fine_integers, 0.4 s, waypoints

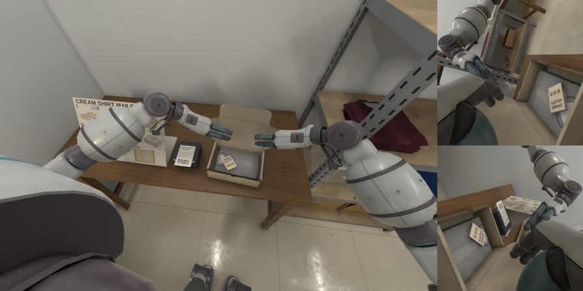R 589 -48 192, 52 30 -80, -37 92 11, 115, tips 22 -10 153, 30 125 155, 6 125 154. L 561 223 192, 57 -18 -80, 16 98 -11, 119, tips 21 34 140, 30 -150 140, 6 -150 141. Base. Camera 105 25 755, 56 20 -81, 33 -94 0
58879,-4831,19164,-4341,24871,2958,11459,2152,-961,15308,2963,12536,15483,577,12542,15434,56055,22325,19163,1606,25018,-2002,11900,2113,3447,13955,2985,-14979,14009,588,-14976,14144,0,0,0

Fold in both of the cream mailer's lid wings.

62390,-3937,19223,-4379,24838,2943,11527,2151,-970,15344,2966,12520,15487,577,12531,15422,59396,22781,19207,1570,25026,-1963,11900,2126,2475,14598,2981,-13182,15273,593,-13177,15415,-15,33,2
